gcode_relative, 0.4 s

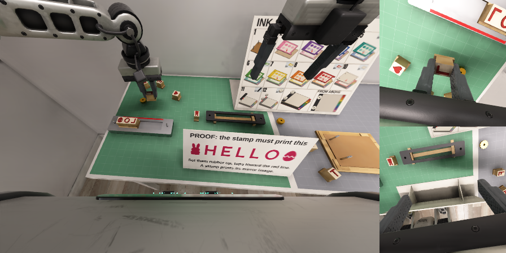R 349 -202 244, 0 0 -100, 0 -100 0, 110. L 447 144 86, 0 0 -100, -7 100 0, 25. Base. Head 0 59. Camera 108 0 418, 52 0 -86, 0 -100 0

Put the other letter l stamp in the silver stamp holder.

T2 G91 G1 X-12.6 Y3.5 Z1.4 A-0.1 B0.4 C-15.3 S20.4
